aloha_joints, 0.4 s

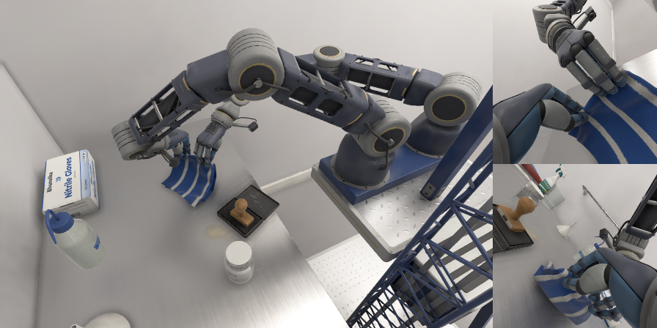R joints -27 88 86 71 -50 34 -47, 396 528 85, -17 37 -91, -52 75 40, 0, tips 12 31 105, 18 43 106, 3 44 106, -10 39 102. L joints 78 52 9 76 34 83 -134, 461 572 85, 13 -17 -98, -63 74 -21, 0, tips 14 -31 104, 16 -44 106, 3 -41 105, -11 -38 103. Torso joints 580. Camera -163 643 646, 64 -28 -71, -42 -91 -2
[1.353, 0.909, 0.157, 1.327, 0.599, 1.442, -2.335, 0.00, 0.014, -0.031, 0.104, 0.016, -0.044, 0.106, 0.003, -0.041, 0.105, -0.011, -0.038, 0.103, -0.477, 1.533, 1.503, 1.248, -0.880, 0.590, -0.827, 0.00, 0.012, 0.031, 0.105, 0.018, 0.043, 0.106, 0.003, 0.044, 0.106, -0.010, 0.039, 0.102, 0.580]

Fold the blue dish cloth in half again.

[1.317, 0.945, 0.176, 1.427, 0.652, 1.369, -2.413, 0.00, 0.014, -0.045, 0.099, 0.016, -0.034, 0.102, 0.004, -0.037, 0.103, -0.011, -0.039, 0.103, -0.355, 1.687, 1.582, 1.304, -0.872, 0.641, -0.951, 0.00, 0.014, 0.047, 0.099, 0.017, 0.034, 0.102, 0.004, 0.038, 0.103, -0.010, 0.039, 0.102, 0.580]
